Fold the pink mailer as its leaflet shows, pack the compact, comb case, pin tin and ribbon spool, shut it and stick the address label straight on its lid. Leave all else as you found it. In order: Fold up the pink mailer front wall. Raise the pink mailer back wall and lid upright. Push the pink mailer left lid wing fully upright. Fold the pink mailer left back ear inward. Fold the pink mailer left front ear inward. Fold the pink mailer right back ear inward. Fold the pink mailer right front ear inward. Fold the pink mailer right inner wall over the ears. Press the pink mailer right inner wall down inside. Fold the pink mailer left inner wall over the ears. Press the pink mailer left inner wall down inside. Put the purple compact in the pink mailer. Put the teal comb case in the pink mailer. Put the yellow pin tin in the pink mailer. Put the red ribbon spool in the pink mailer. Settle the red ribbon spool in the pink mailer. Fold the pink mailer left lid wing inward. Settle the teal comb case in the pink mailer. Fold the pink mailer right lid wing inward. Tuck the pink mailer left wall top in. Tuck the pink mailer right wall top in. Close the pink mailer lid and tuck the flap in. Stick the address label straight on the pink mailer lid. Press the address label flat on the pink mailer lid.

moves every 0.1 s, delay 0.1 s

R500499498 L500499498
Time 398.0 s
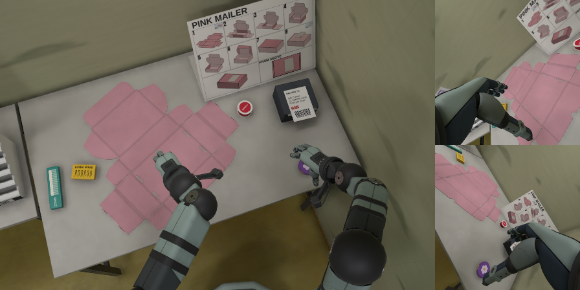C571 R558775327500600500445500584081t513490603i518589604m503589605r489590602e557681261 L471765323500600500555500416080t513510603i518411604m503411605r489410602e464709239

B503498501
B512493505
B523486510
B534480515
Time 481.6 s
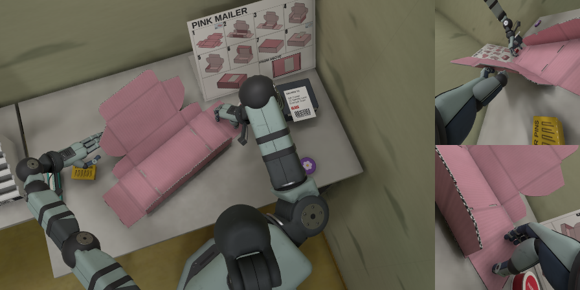C571 R507832383498600498416500555055t506508605i517573606m503580605r489580602e523721356 L400815347521596517425527439039t544426563i527375566m504374589r485381585e416764272

R499504487t507496501i500504500 Li501501501
R500504487t506495501i500504500m500499500
R500504488t506495501 Li500501500
Rt505494500i500502500m500501500 Lt501500500
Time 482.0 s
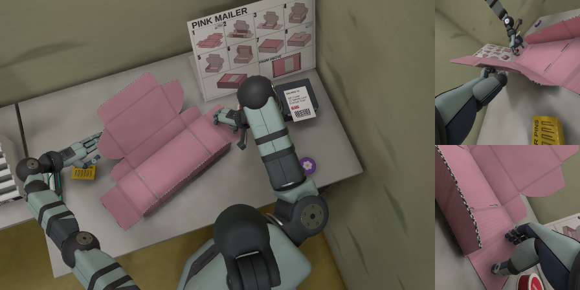C571 R507832379498600498416500555059t507506605i517577606m503578605r489580602e522721355 L399815347521596517425527439038t544426563i528376567m504374589r485381585e416764272

R501504495
Lt500500499
Rt505496500
Rt504496500
R501506496
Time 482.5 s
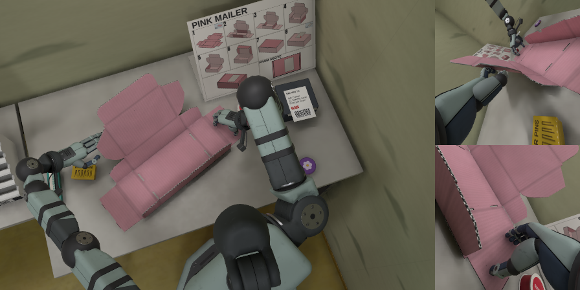C571 R506832378498600498416499555063t509503605i517579606m503578605r489580602e522721355 L399815347521596517425527439038t544426562i528377568m504374589r485381585e416764272

R501508496 Lt500500501
R502509496
R502510496i500501499 Li501501500
Lt501500500i501501501
hold
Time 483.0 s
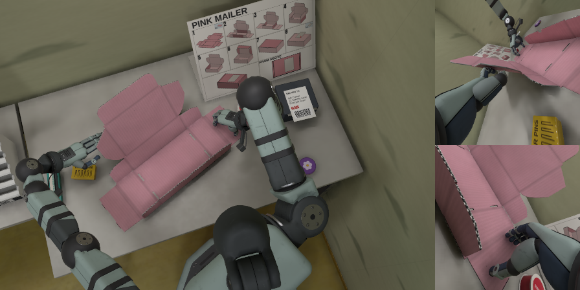C571 R506832378498600498416500555063t509502605i517579605m503578605r489580602e522721355 L399815347521596517425527439037t544426563i528378568m504374589r485381585e416764272

Li501501501
Lt499500500i501502501
hold
hold
L508495494501501501500e486485488
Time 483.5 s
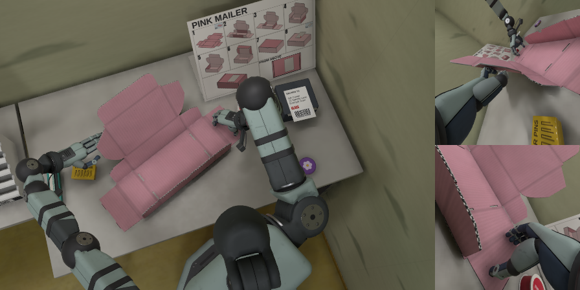C571 R506832378499600498416500555064t509502605i517580605m503578605r489580602e522721355 L399815347522596517425527439036t544426563i529380570m504374589r485381585e416765272

L515491487
R503510496 L517491481501502500500i500501500
L517495481500503499500i501502501
L518497482500504500500t501500501
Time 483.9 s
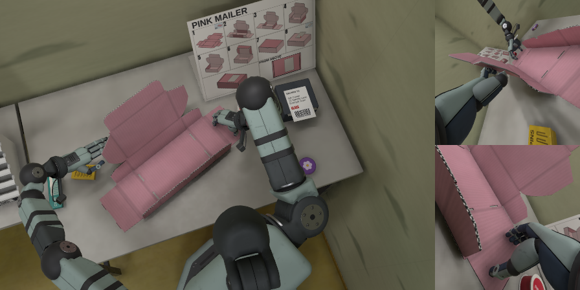C571 R506832378499600498416500555064t508502605i517580605m503578605r489580602e522721355 L405812341521596517423527442036t544426563i529381570m504374589r485381585e408751265

L518499482500504500500t500501500i501501501
L518501483501504499500i501502501
L518503485501504498500
L519504485501504498500
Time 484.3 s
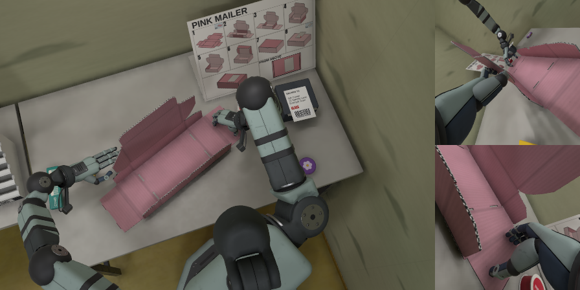C571 R506832378499600498416500555064t508502605i517580605m503577605r489580602e522721355 L412813334523596517421529446036t544427563i529383571m504374589r485381585e407741262

L519505484501504498500i501501500e498491494
L518507484501503498500t500500501
L517509485501503498500
L516510486501503499500
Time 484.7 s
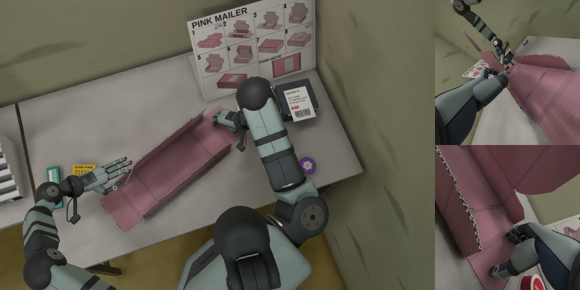C571 R506832378499600498416500555064t508502604i517580605m503577605r489580602e522721355 L420816327527595518420533450035t544427564i529384572m504374589r485381585e406738260

L515509487501503499500
R503511497 L510505492
Li501500500
hold
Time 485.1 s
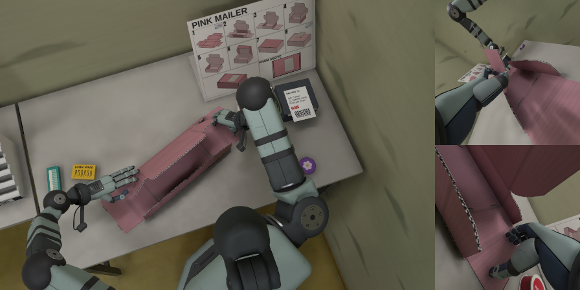C571 R506832378499600498416500555064t508501604i517580605m503577604r489580602e522721355 L423818323529594518419534453035t544427564i528385572m504374589r485381585e406737260

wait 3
L501500502
hold
hold
L502500501
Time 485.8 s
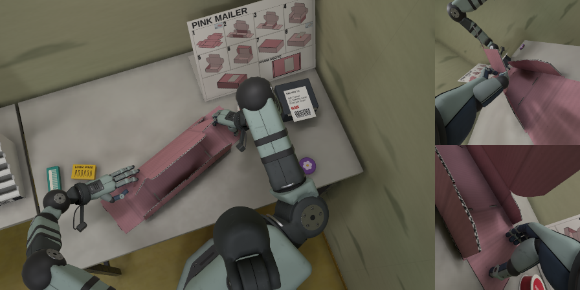C571 R506832378499600498416500555064t508501604i517580605m503577604r489580602e522721355 L423818323529594518419534453035t544427564i529385572m504374589r485381585e406737260

hold
L503501500
L506503497500500500500
L510506494500501499500
L511509492501501499500i501500500
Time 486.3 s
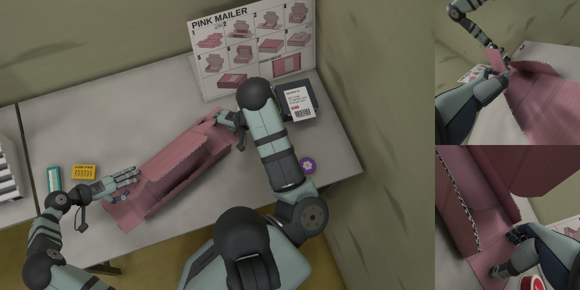C571 R506832378499600498416500555064t508501604i517580605m503577604r489580602e522721355 L425820322530594518419535453035t544427564i529385572m504374589r485381585e406737260

L511511491501501499500
L510511492
L510510494500502499500
L507506497
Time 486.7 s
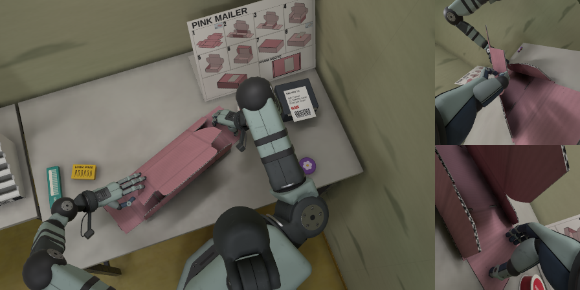C571 R506832378499600498416500555064t508501604i517580605m503577604r489580602e522721355 L429824319533593518419537455035t544427564i529385572m503374588r485381585e406739260

L503503499
L501500500500500501500i501501500m501501501
L501500501m502502502
L501500501i501502501m502502503
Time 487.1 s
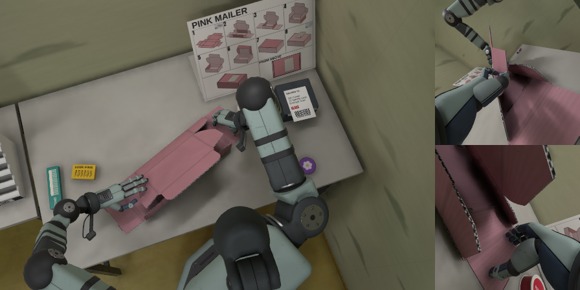C571 R506832378499600498416500555064t508501604i517580605m503577604r489580602e522721355 L429825318533593519419538455035t544427564i529386572m503374589r485381585e406739260

Lm503502503
Li500502501
Lm502500499
Li500502500m501496495
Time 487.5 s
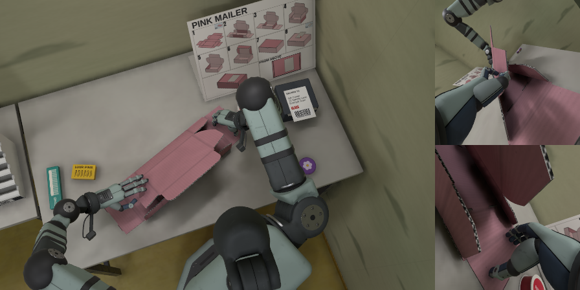C571 R506832378499600498416500555064t508501604i517580605m503577604r489580602e522721355 L429825318533593519419538455034t544427564i530387573m504374589r485381585e406739260

Lm500496495
L500499502m499497496
L494493507500499501500i501501500m499502502
L487487512500497501500m499503504
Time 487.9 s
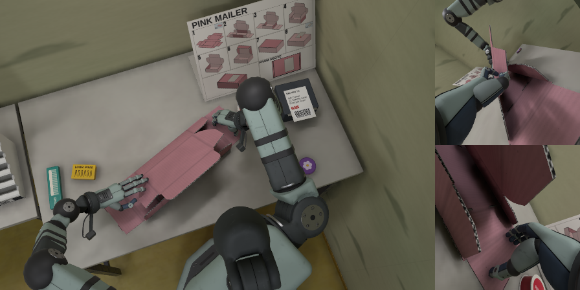C571 R506832378498600498416500555064t508501604i517580605m503577604r489580602e522721355 L428824319532593519419537455034t544427564i530389573m504371585r485381585e406739260

L483485515500496500500
L483487516500495500500i501501500m500502502
L483488516500495500500i501502500
L481489516500494501500
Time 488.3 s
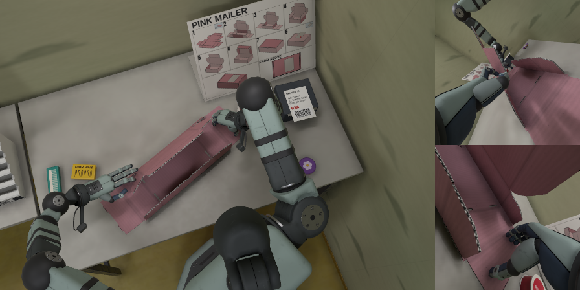C571 R506832378499600498416500555064t508501604i517580605m503577604r489580602e522721355 L420818326531593521423538449032t544427564i530391573m504374589r485381585e405740258

L479493516500493500500i500502500
L478497515501493499500i500501500
L476502508502494498500
L475505499502495498500
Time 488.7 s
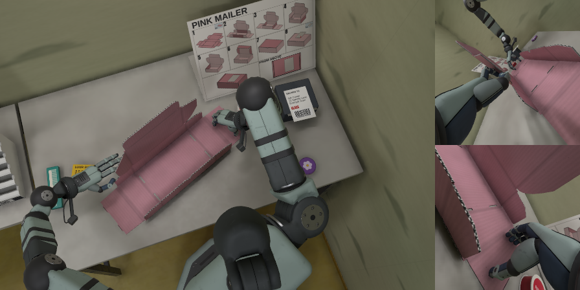C571 R506832378498600498416500555065t508501604i517580605m503577604r489580602e522721355 L411816331531592525428539443031t544427564i530392574m504374589r485381585e403747257

L477509491502496498500
L479512486503496498500
L481513483503497498500
L484512484502497498500
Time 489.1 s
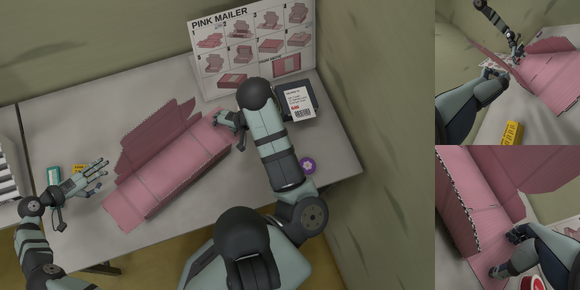C571 R506832378499600498416500555065t508501604i517580605m503577604r489580602e522721355 L402820327532590529433543440031t544427564i530392574m504374589r485381585e402755253

L491508490
hold
hold
L502499501
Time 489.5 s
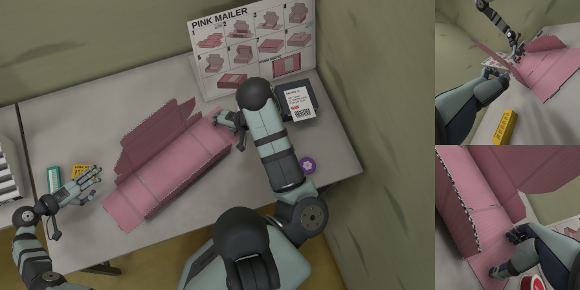C571 R506832378499600498416500555065t508501604i517580605m503577604r489580602e522721355 L398823323533589531434545439031t544427564i530392574m504374589r485381585e401761249

hold
Lt499501501i499500505m500507506r500502502
Lt497503507i498504515m500545518r501524515
Lt490505511i495511523m500583497r504567511
Lt486505511i495515522m501578462r506583475
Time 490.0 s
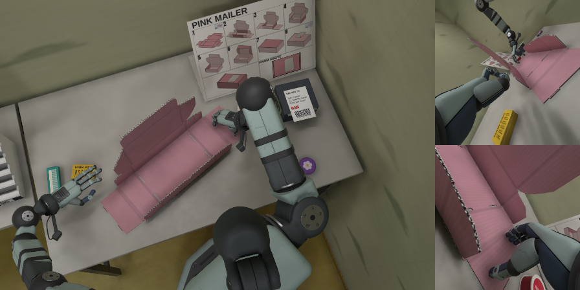C571 R506832378499600498416500555065t508501604i517580605m503577604r489580602e522721355 L398823323533589531434545439017t542429568i529393584m503405605r486397596e401761249

Lt487504509i496512513m503543452r505557452
Lr502520458
Lt497501502i499503502
Lm500500494
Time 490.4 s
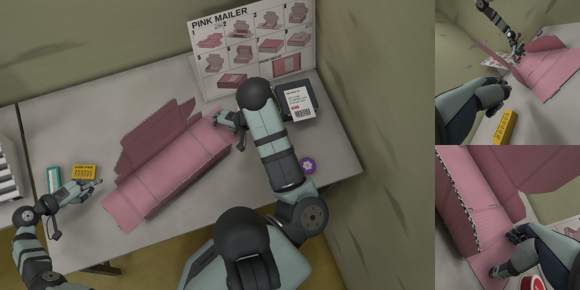C571 R506832378499600498416500555065t508501604i517580605m503577604r489580602e522721355 L398823323533589531434545439000t528434579i524406601m505467559r492469554e401761249

L503501502m500499495r500499496
L511510508496498504500i500501500
L520518515492496507500
L525518517490495510500
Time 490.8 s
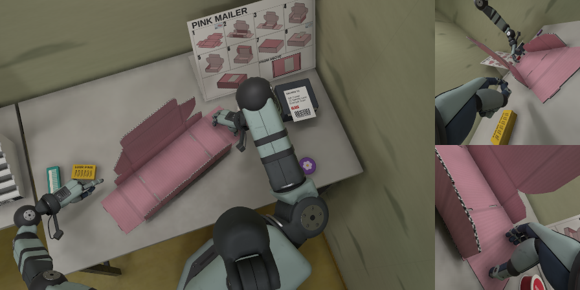C571 R506832378499600499416500555065t508501604i517580605m503577604r489580602e522721355 L400826325529591528434541437000t527434579i524408602m505466554r492468549e402756253

L525514514490495510500
L515507507493497507500
hold
L501501500
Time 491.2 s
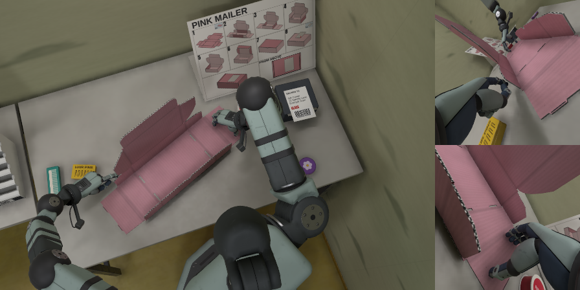C571 R506832378498600498416500555065t508501604i517580605m503577604r489580602e522721355 L408831330517597519434525429000t527434579i524408602m505466553r492468549e406747261

hold
L502499499
L505497494500498500500
L509496488499496501500
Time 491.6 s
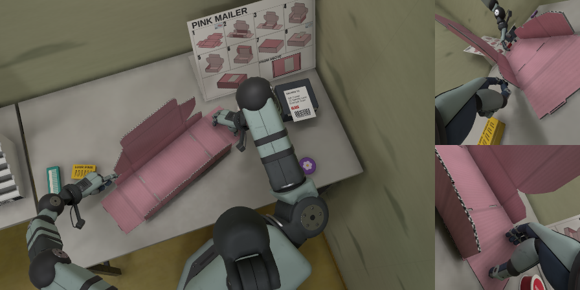C571 R506832378498600498416500555065t508501604i517580605m503577604r489580602e522721355 L408831329517597519434526429000t527434579i524408602m505466553r492468549e405745260

L511497486499495501500
L513498488500495500500e499484493
L515500489500494500500
L517499489500493500500
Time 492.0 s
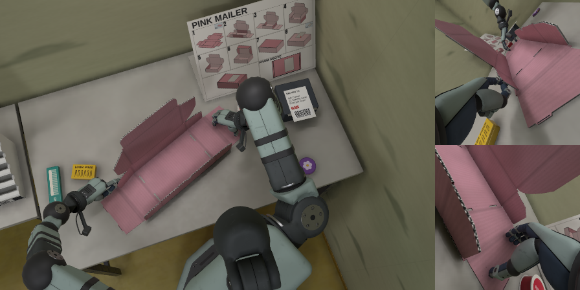C571 R506832378498600498416500555065t508501604i517580605m503577604r489580602e522721355 L412830324515597520440525424000t527434579i524408602m505466553r492468549e405737258

L518499491499492500500
L519499493500491500500i501500501
L520499495500491500500
L520499497500491500500i501499500
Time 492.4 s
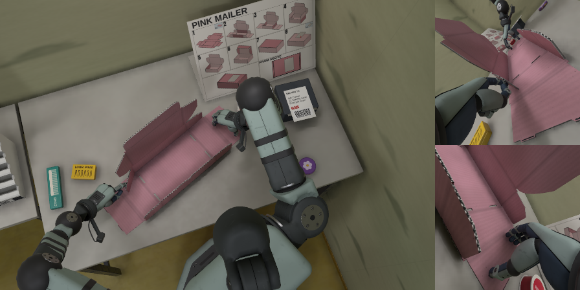C571 R506832378498600498416500555065t508501604i517580605m503577604r489580602e522721355 L419830320513597521450525417000t527434579i523409603m505466553r492468549e406731257

L519499499500491500500
L518499501500491500500
L519499502500491500500
L519500504499490500500i502498499
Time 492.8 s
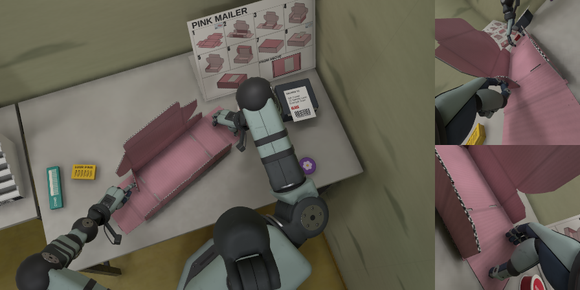C571 R506832378499600498416500555065t508501604i517580605m503577604r489580602e522721355 L427830319510597523462525411000t527434579i523409603m505466553r492468549e407729258

L519499506498490501500
L517498509497490501500i502498499
L516497511497490501500i501498499
L515497512496490501500
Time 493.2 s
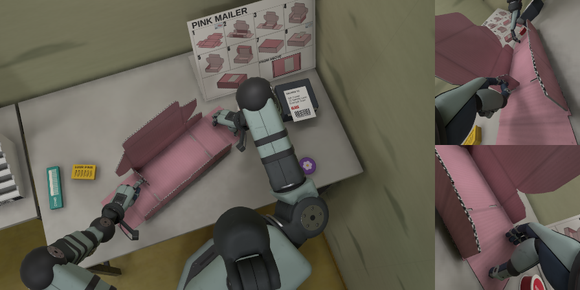C571 R506832378498600498416500555065t508501604i517580605m503577604r489580602e522721355 L434829321506598521476522405000t527434579i525408602m505466553r492468549e411726263

L513497513495491501500i500498499
L511497514495493501500
L507498510496496501500
hold
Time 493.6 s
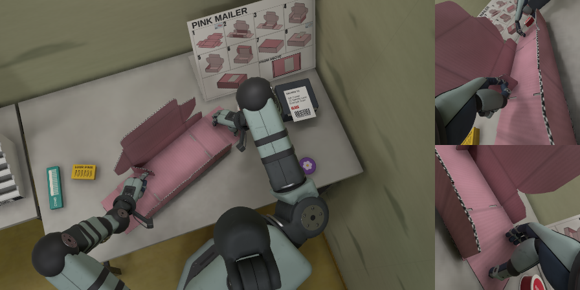C571 R506832378498600498416500555065t508501604i517580605m503577604r489580602e522721355 L439828326502599515487515402000t527434579i525408602m505466553r492468549e418722269

hold
Li500498499
hold
hold
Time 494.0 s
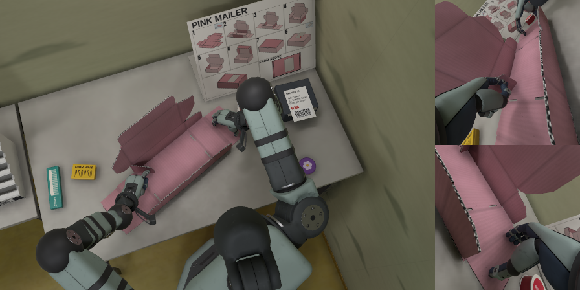C571 R506832378499600498416500555065t508501604i517580605m503577604r489580602e522721355 L439828327502599514488514402000t527434579i525407602m505466553r492468549e418722269

hold
hold
L500501501i499499500
hold
Li499500500
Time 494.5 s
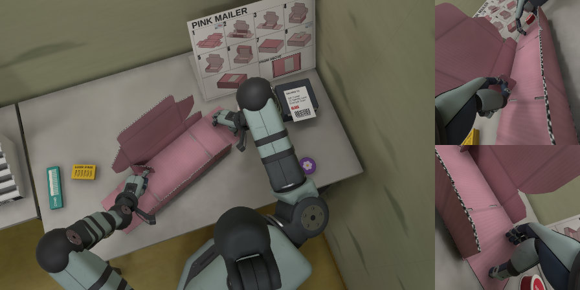C571 R506832378498600498416500555065t508501604i517580605m503577604r489580602e522721355 L439828327502599514488514402000t527434579i524407602m505466553r492468549e418722269

hold
hold
hold
L494503493502504500500i500499500
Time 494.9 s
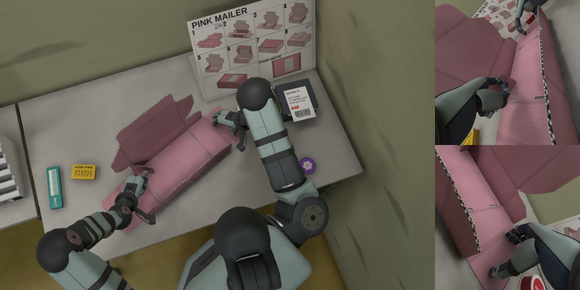C571 R506832378498600498416500555065t508501604i517580605m503577604r489580602e522721355 L439828327502599514488514402000t527434579i524408602m505466553r492468549e418722269

L488505486504508500500
L485503484504510499500
L484500485503510499500
L486499485502508499500
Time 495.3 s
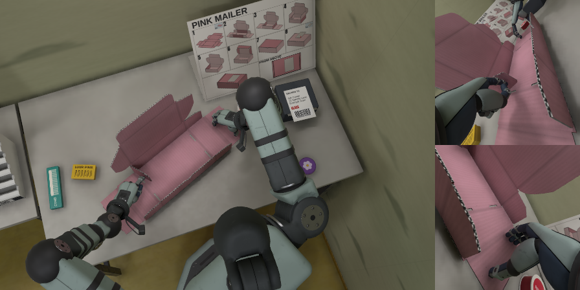C571 R506832378499600498416500555065t508501604i517580605m503577604r489580602e522721355 L432829321505598519475520405000t527434579i524407602m505466553r492468549e411725262

L488497484501507500500i500501500
L489495483500507500500
L490494483500506500500
L494496489
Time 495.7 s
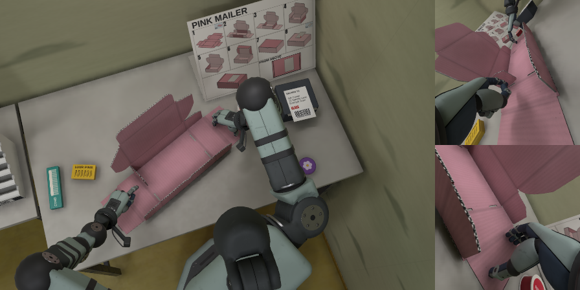C571 R506832378498600498416500555065t508501604i517580605m503577604r489580602e522721355 L427828313507598520466521408000t527434579i524408602m505466553r492468549e408724255

hold
hold
hold
hold
L495498487500503500500
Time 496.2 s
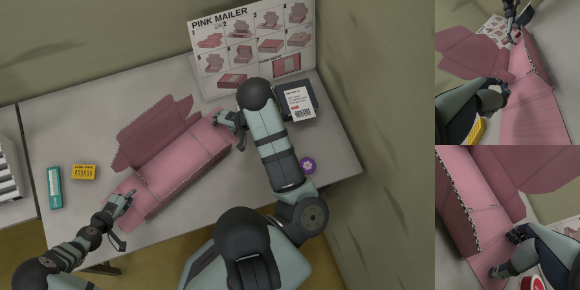C571 R506832378498600498416500555065t508501604i517580605m503577604r489580602e522721355 L427827312507598520465521409000t527434579i524408602m505466553r492468549e407724255

L490497474500506500500e490498477
L488496468501507499500
L491498468501508499500
L504500471501508499500
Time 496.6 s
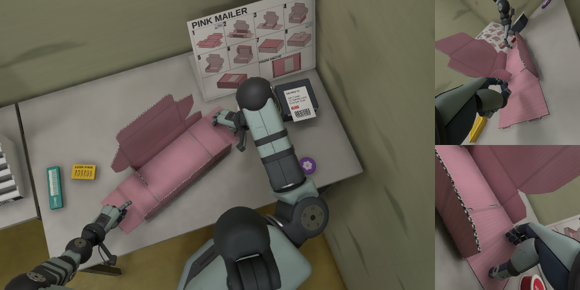C571 R506832378499600498416500555065t508501604i517580605m503577604r489580602e522721355 L422826302510598520458522412000t527434579i524408602m505466553r492468549e404723247

L517503474501508500500
L524505479500507500500
L525506487500506499500
L527506501500504499500
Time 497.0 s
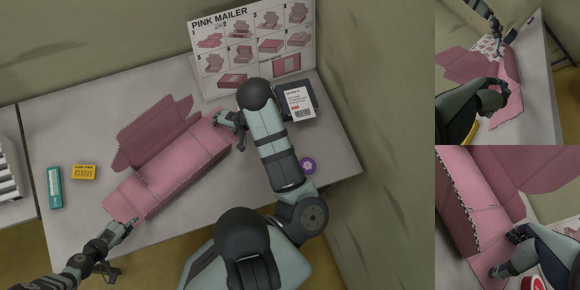C571 R506832378499600498416500555065t508501604i517580605m503577604r489580602e522721355 L430828291513597520448524418000t527434579i524408602m505466553r492468549e402724243

L526506514
L518505513
hold
hold
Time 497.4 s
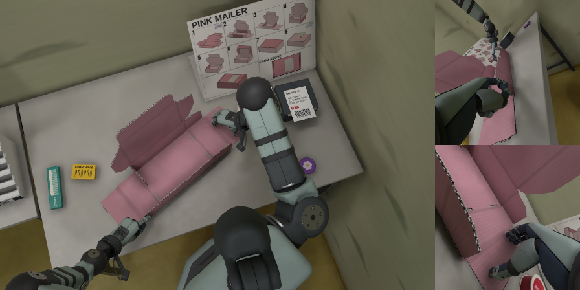C571 R506832378498600498416500555065t508501604i517580605m503577604r489580602e522721355 L438830294514597520447524419000t527434579i524408602m505466553r492468549e403727248

hold
L501499501
hold
L501499502
L501499502
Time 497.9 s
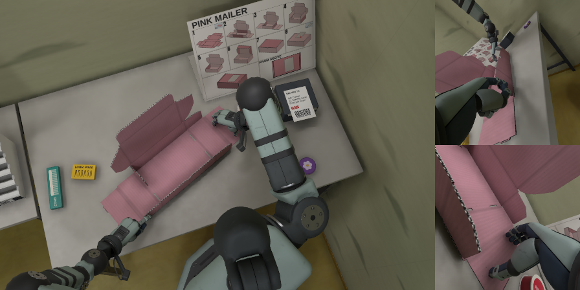C571 R506832378499600498416500555065t508501604i517580605m503577604r489580602e522721355 L438830294514597520447524419000t527434579i524408602m505466553r492468549e403726248

hold
hold
L496500505500500501500
L491500509
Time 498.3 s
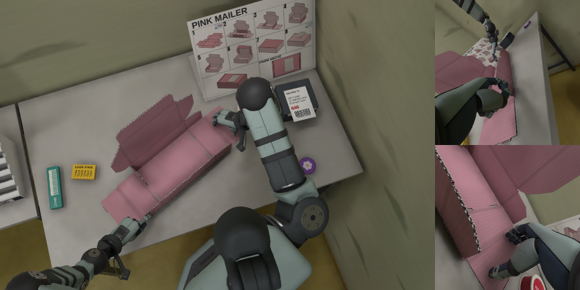C571 R506832378499600498416500555065t508501604i517580605m503577604r489580602e522721355 L437830295513597520447524419000t527434579i524408602m505466553r492468549e403726248

L490500513
L491500515
L493499516501501500500
L495499517501502500500
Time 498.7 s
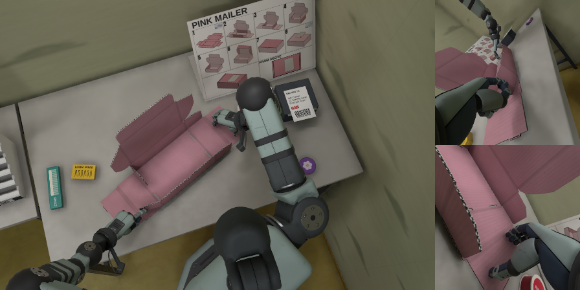C571 R506832378499600498416500555065t508501604i517580605m503577604r489580602e522721355 L433830301513597520446524419000t527434579i525409602m505466553r492468549e404727250

L497499517500503500500i499499500
L498500517499504500500
L500499518500505500500i499498500
L502498518500506501500
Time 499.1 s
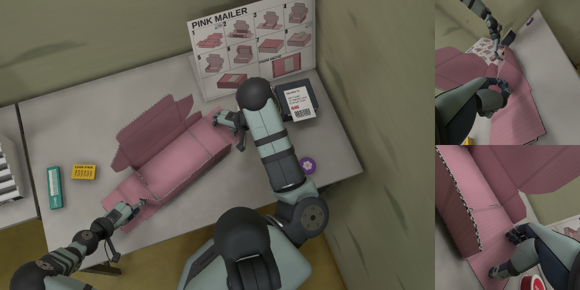C571 R506832378499600498416500555065t508501604i517580605m503577604r489580602e522721355 L431829308515597519441524423000t527434579i524408602m505466553r492468549e406728254

L505498517500507501500
L507498516500508500500i500499499
L508498516499508500500i500500499
L509498516499509501500i500499499
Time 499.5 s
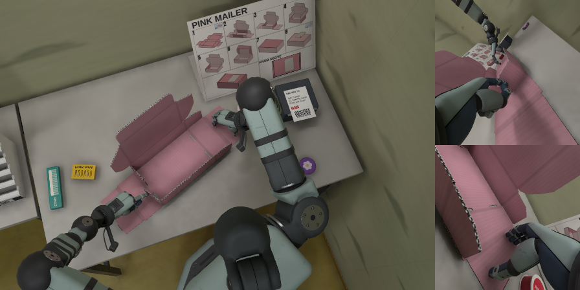C571 R506832378499600498416500555065t508501604i517580605m503577604r489580602e522721355 L434829315516597517433524430000t527434579i524409602m505466553r492468549e408728260

L510498515498509503500i500497499
L511497513497509504500
L513496512496508504500
L514496511496508505500
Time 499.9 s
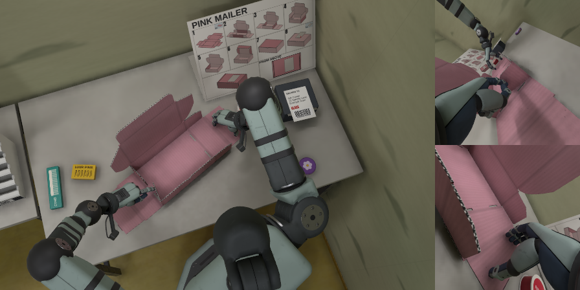C571 R506832378498600498416500555065t508501604i517580605m503577604r489580602e522721355 L438828320513598511423518439000t527434579i524408602m505466553r492468549e414727267

L510497507
hold
Li501498499
hold
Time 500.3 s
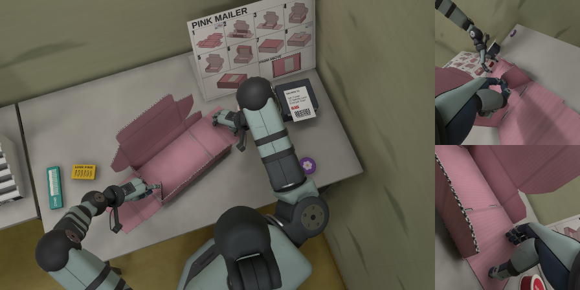C571 R506832378499600498416500555065t509501604i517580605m503577604r489580602e522721355 L440827322511599509420514442000t527434579i524407602m505466553r492468549e416725269

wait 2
Li500499500
hold
L501500500
L501501500
hold
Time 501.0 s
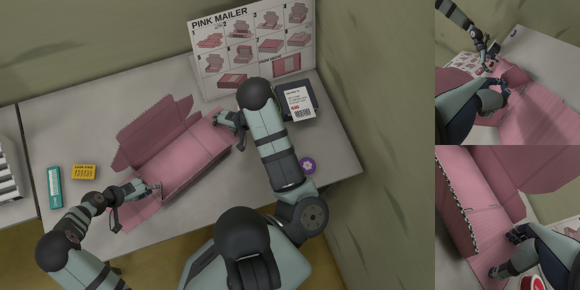C571 R506832378498600498416500555065t509501604i517580605m503577604r489580602e522721355 L440827321511599509420514442000t527434579i524407602m505466553r492468549e416726269

hold
hold
L491500493501495498500
L482500486502490496500
